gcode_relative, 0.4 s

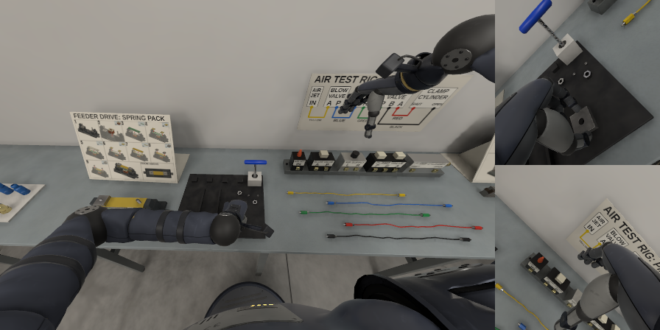R 468 -381 357, 0 0 -100, 100 0 0, 96, tips 15 -12 123, 21 106 124, 4 106 125, -13 107 122, -28 104 102. L 376 -36 35, 0 -1 -100, -95 31 0, 20, tips 16 -21 124, 15 -69 125, 7 -44 64, -10 -42 56, -22 -42 51. Base. Camera 128 -15 620, 65 -12 -75, -18 -98 0

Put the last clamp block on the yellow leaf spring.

T2 G91 G1 X25.1 Y76.5 Z23.0 A0.0 B0.0 C1.5 S5.3
